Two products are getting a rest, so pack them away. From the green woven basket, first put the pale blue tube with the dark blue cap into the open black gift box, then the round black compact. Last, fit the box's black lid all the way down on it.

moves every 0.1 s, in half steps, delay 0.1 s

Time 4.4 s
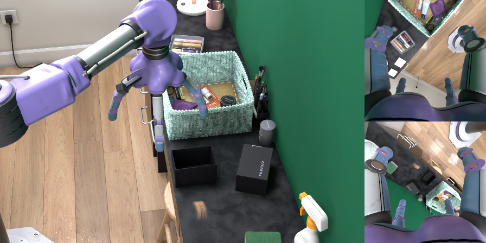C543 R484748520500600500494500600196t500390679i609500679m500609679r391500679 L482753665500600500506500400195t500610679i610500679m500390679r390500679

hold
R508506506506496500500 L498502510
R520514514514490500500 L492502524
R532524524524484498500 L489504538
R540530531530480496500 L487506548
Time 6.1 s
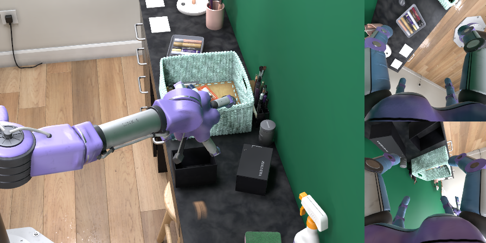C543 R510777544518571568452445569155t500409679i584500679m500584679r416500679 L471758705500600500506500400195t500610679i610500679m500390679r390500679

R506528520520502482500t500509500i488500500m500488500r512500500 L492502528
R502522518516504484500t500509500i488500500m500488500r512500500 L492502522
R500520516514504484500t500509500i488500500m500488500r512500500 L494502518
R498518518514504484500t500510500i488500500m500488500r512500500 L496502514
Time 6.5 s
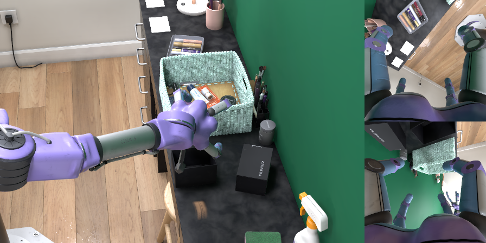C543 R512782549527559576446443563128t500421679i569500679m500569679r431500679 L469758710500600500506500400195t500610679i610500679m500390679r390500679

R496516516514506484500t500509500i488500500m500488500r512500500
R494514514512508484500t500511500i488500500m500488500r512500500
R494514514510508486500t500512500i488500500m500488500r512500500
R492512516510508484500t500512500i488500500m500488500r512500500
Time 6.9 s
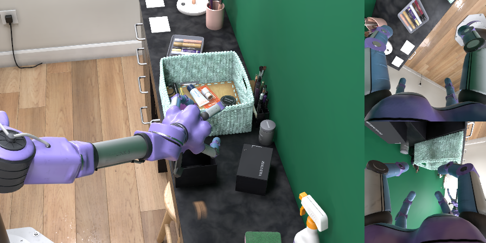C543 R511785552536548580442444560100t500434679i554500679m500554679r446500679 L469758711500600500506500400195t500610679i610500679m500390679r390500679

R490510518510510484500t500512500i488500500m500488500r512500500
R488508518508512484500t500512500i488500500m500488500r512500500
R488510518508512484500t500512500i489500500m500489500r511500500
R486508522506514482500t500512500i495500500m500495500r505500500
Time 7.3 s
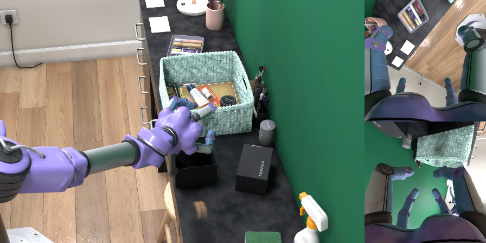C543 R510786556547538580440447560070t500450679i539500679m500540679r460500679 L469758712500600500506500400195t500610679i610500679m500390679r390500679

R484504528504518478500t500512500i496500500m500496500r504500500
R483504534500520476500t500502500i498500499m500498499r502500499
R481504538494520478500t500504498i489500496m500489496r511500496
R483502544486520482500t500505500i499500500m500499500r501500500
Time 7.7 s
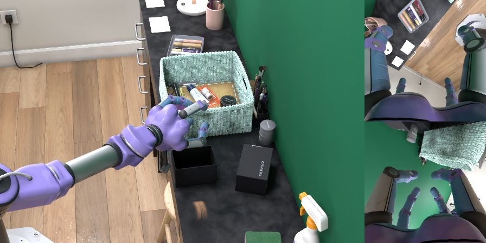C543 R507787561562529573440456567054t500461679i534500678m500534678r466500678 L469758711500600500506500400195t500610679i610500679m500390679r390500679

R485502550480516488500t500507498i493500497m500493497r507500497
R487502558474510490500t500513495i484500493m500484493r516500493
R489500560470506494500t500501500i499500500m500499500r501500500
R495500558468500498500t500496503i509500504m500509504r491500504
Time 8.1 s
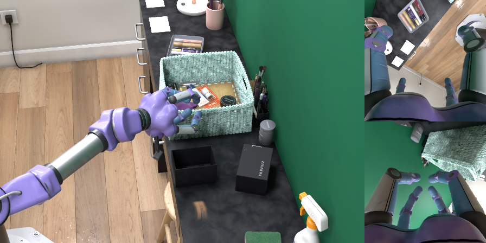C543 R505788571571533562444472578029t500472675i521500673m500521673r479500673 L469758711500600500506500400195t500610679i610500679m500390679r390500679

R497500564468496500500
R499502568468492504500
R501504576468490506500i503500501m500503501r497500501
R505506580468488508500
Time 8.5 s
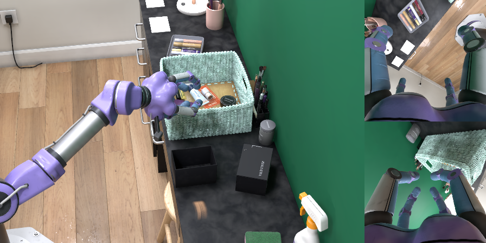C543 R504788585568547556442490581047t500466679i533500678m500533678r467500678 L469758711500600500506500400195t500610679i610500679m500390679r390500679

R507510586466486513500
R509512590466484515500
R509518594466484515500
R511522594466486517500
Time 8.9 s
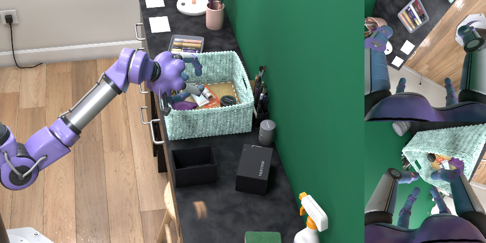C543 R505791600560562551435501576048t500466679i534500679m500533679r466500679 L469758711500600500506500400195t500610679i610500679m500390679r390500679

R511528594466486519500
R511532592466488519500
R507538586464488517500
R507540580464488517500
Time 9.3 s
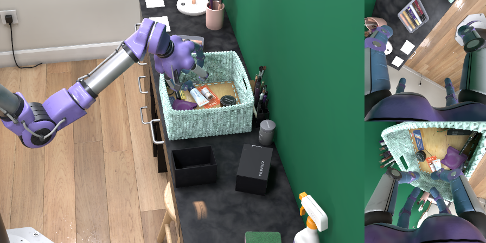C543 R508797620546580539426510567048t500466679i534500679m500534679r466500679 L469758711500600500506500400195t500610679i610500679m500390679r390500679

R507546572464488517500
R505550564464488515500
R501554554466488513500
R499556544468488510500
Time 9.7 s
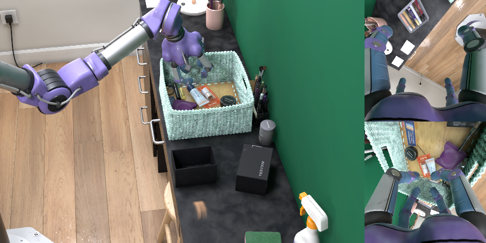C543 R508808636531593518418517554048t500466679i534500679m500534679r466500679 L469758711500600500506500400195t500610679i610500679m500390679r390500679

R499558534470488510500
R496558526474490508500
R494558518484494504500
R494554510
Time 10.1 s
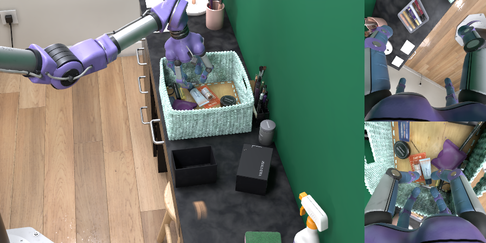C543 R507820642523597501412521543048t500466679i534500679m500534679r466500679 L469758711500600500506500400195t500610679i610500679m500390679r390500679

R498536502
R500516500
hold
hold
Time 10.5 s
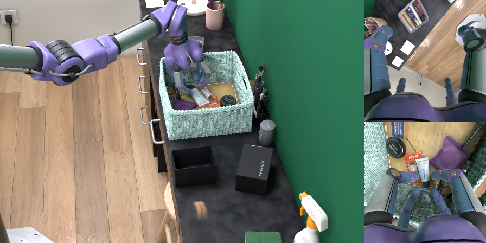C543 R507826643523597500412521543048t500466679i534500679m500534679r466500679 L469758711500600500506500400195t500610679i610500679m500390679r390500679

hold
R506516500
R510532500t500499500i502500500m500502500r498500500
R510538500500502500500
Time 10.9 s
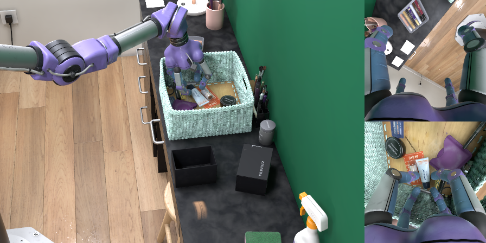C543 R507827643523597500412521543048t500466679i534500679m500534679r466500679 L469758711500600500506500400195t500610679i610500679m500390679r390500679

R508530502
R506520502
R502514502
R500508502
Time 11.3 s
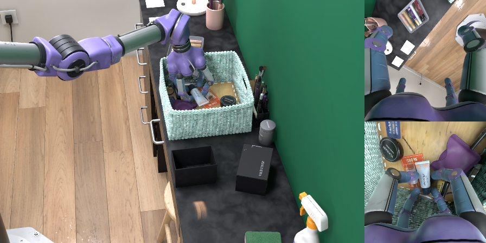C543 R509834643523597500413521544050t500465679i535500679m500535678r465499679 L469758711500600500506500400195t500610679i610500679m500390679r390500679

hold
hold
R498504500t500505500i495500500m500497501r504501500
hold
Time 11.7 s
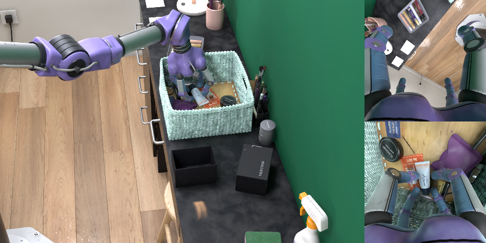C543 R509834643523597501413521544049t500465679i535500679m500534678r466499679 L469758711500600500506500400195t500610679i610500679m500390679r390500679

Rt500505500i495500500m500496500r504501500
Rt500501500i495500500m501496500r505500500
Rt500499500i495500500m501500500r500501500
Rt500499500i495500500m500501500r499500500
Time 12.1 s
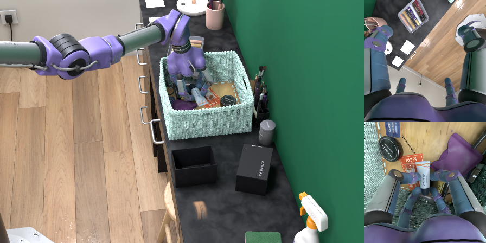C543 R509835644523597500413521544041t500470679i529500679m500530679r470500679 L469758712500600500506500400195t500610679i610500679m500390679r390500679

Ri495500500
Ri494500500
Rt500502499i498500499m500499500r503500499
Rt500505498i494500497m500494498r508500497
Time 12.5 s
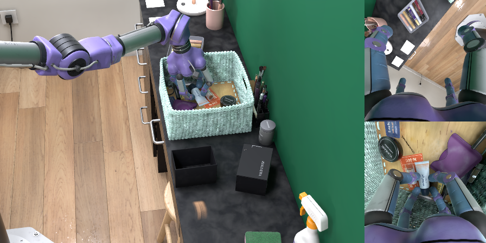C543 R509835643523597500413521544042t500469679i524500680m500530679r468500679 L469758711500600500506500400195t500610679i610500679m500390679r390500679

Rt500506498i494500496m500493497r509500497
hold
Rt500503499m498495498r506501497
Rr506502497
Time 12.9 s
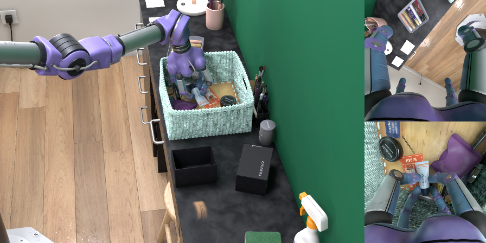C543 R509835644523597500413521544036t500472678i522501678m501527677r471499679 L469758711500600500506500400195t500610679i610500679m500390679r390500679

R500496498i496498498
R502484494
R506468492
R510452488t500501499i497500498m498496498r506501497
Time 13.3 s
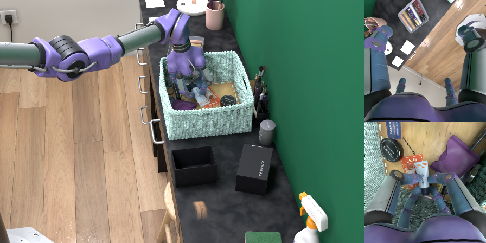C543 R509833643523597500413521544033t500474677i520500677m502526677r471499678 L469758711500600500506500400195t500610679i610500679m500390679r390500679

R510448486
R508452486r505502498
R508464492
R504482496
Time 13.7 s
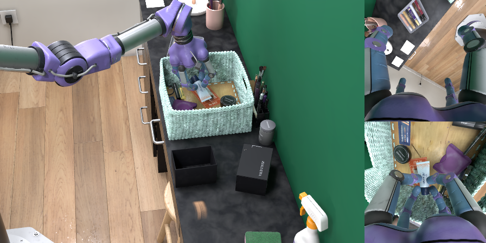C543 R511822640524597500413521544032t500475677i518500675m502526677r473497677 L469758711500600500506500400195t500610679i610500679m500390679r390500679

hold
hold
hold
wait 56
R502468492
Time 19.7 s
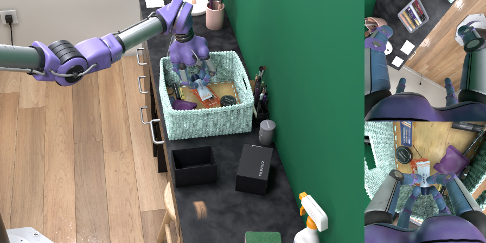C543 R511821640523597500413521544032t500475676i518500675m502526677r473497677 L469758711500600500506500400195t500610679i610500679m500390679r390500679

R506434484500498500500
R508408474498486502500
R507402466496472504500
R505410454496464506500
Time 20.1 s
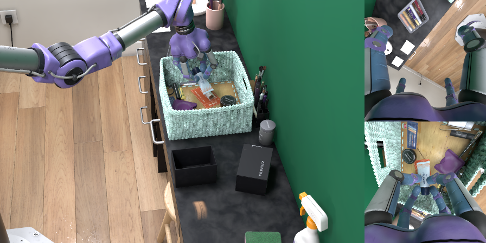C543 R512810637523597501411521540032t500475676i518500675m502526677r473497677 L469758711500600500506500400195t500610679i610500679m500390679r390500679

R503428444494462506500
R501450436494462506500
R499464434494462508500
R499478432494462508500
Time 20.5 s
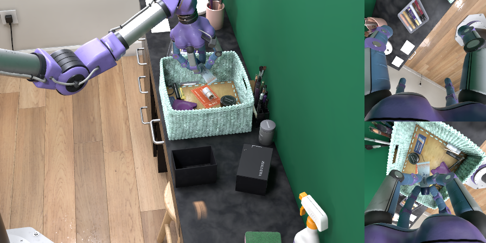C543 R513794626520598504403519515032t500475676i518500675m502526677r473497677 L469758711500600500506500400195t500610679i610500679m500390679r390500679

R499484432494462508500
R497490432494462508500
R497496432494462506500
R497498432496462506500
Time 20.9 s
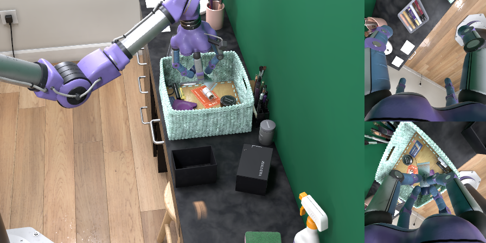C543 R512791612515599505402515487032t500475676i518500675m502526677r473497677 L469758711500600500506500400195t500610679i610500679m500390679r390500679

R495500432496462504500
R495500432496462500500
R495502432498462498500
R495500430498462496500
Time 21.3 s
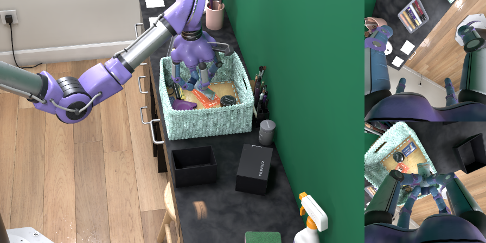C543 R511790600512599505408513464032t500475676i518500675m502526677r473497677 L469758711500600500506500400195t500610679i610500679m500390679r390500679

R495500426498462494500
R493502424496462492500
R495502418494462490500
R495504408492464492500
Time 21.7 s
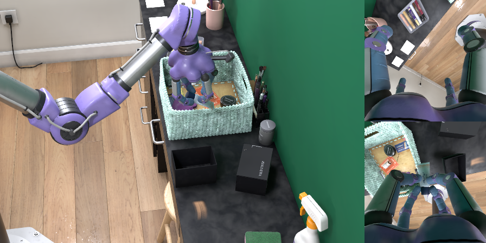C543 R509790583515599507424516437032t500475676i518500675m502526677r473497677 L469758711500600500506500400195t500610679i610500679m500390679r390500679

R492510398490466498500
R492532398490476508500
R497552408490488516500
R499564440492496522500
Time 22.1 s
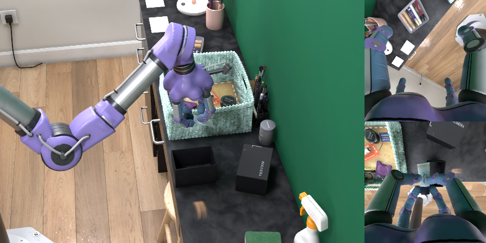C543 R508793563516599505442513420032t500475676i518500675m502526677r473497677 L469758711500600500506500400195t500610679i610500679m500390679r390500679

R502558472494500520500
R500538494496500514500
R500514500
hold
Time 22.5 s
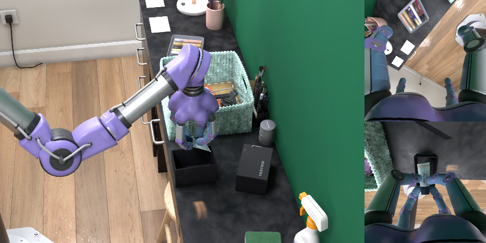C543 R507804555504600501442503418032t500475676i518500675m502526677r473497677 L469759712500600500506500400195t500610679i610500679m500390679r390500679

R500500500
hold
hold
hold
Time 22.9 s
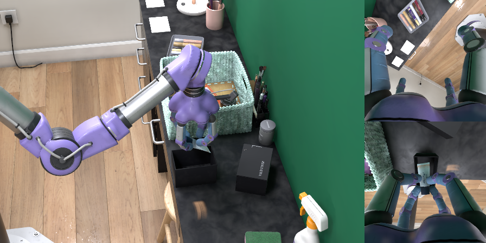C543 R507805555502600501443502418032t500475676i518500675m502526677r473497677 L469758711500600500506500400195t500610679i610500679m500390679r390500679

hold
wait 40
R502522498500500502500
R504544496
R504558496500500504500
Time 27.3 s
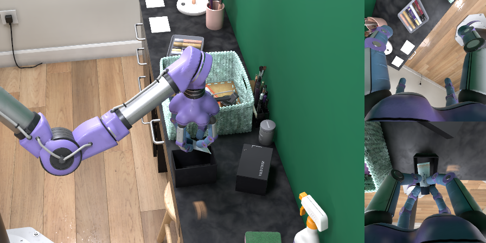C543 R507806555502600501443502418032t500475676i518500675m502526677r473497677 L469758711500600500506500400195t500610679i610500679m500390679r390500679

R502556498
R500550498
R500540498
Rt500497501i505500502m498500500r500503500
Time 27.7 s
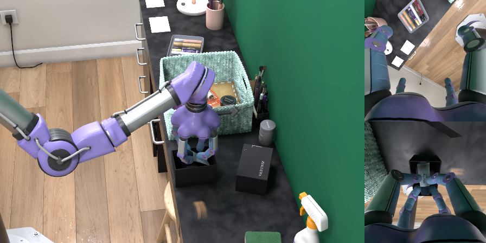C543 R508818554500600501443500418032t500475676i518500675m502526677r473497677 L469758711500600500506500400195t500610679i610500679m500390679r390500679

Rt500493502i512500503m498505501r496503501
R500492500t500482502i525500503m498517501r483503501
R500490500t500484501i522500502m498517501r483502501
Rr487500501
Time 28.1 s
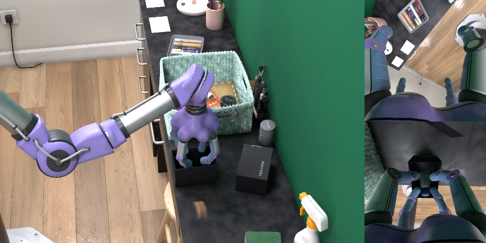C543 R508820554500600501443501418056t500462679i535500678m500537678r463500678 L469758711500600500506500400195t500610679i610500679m500390679r390500679

Rr495500500
Rr499500500
hold
hold
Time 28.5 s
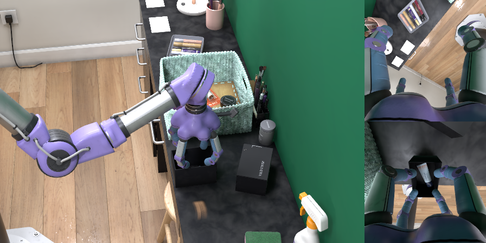C543 R508819554500600501443501418069t500456678i544500679m500544678r455500679 L469758711500600500506500400195t500610679i610500679m500390679r390500679

Rt500499501
R500486500
R498458500500500498500t500498501i501500500m501502501
R498426510502510494500t500499500m501500500
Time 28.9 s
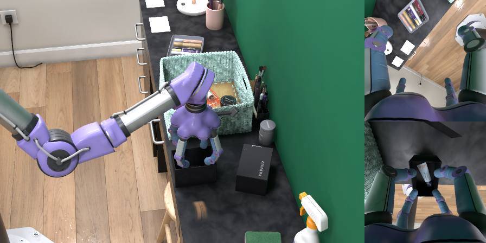C543 R508817554500600501443501418070t500455679i544500679m500545679r455500679 L469758711500600500506500400195t500610679i610500679m500390679r390500679

R498402526504524488500
R497408558506542488500t500504499i497500499m500496499r503500499
R495434594510556488500t500507498i492500498m499492498r507500498
R494464616512566494500t500502500i498500500m499498500r502500500
